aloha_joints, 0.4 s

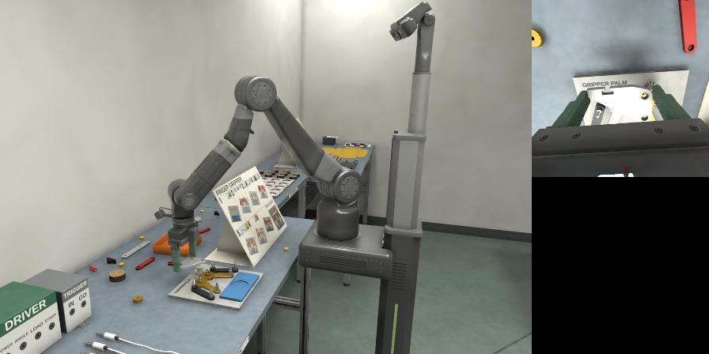R joints -43 52 84 0 44 41, 488 310 81, 0 1 -100, 2 -100 -1, 90. Torso joints 534. Base. Camera -126 1334 644, 31 -92 -24, -95 -32 0
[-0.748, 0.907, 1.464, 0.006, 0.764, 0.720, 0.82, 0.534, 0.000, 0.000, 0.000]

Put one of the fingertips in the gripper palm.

[-0.806, 0.812, 1.705, 0.003, 0.619, 0.089, 0.73, 0.534, 0.000, 0.000, 0.000]
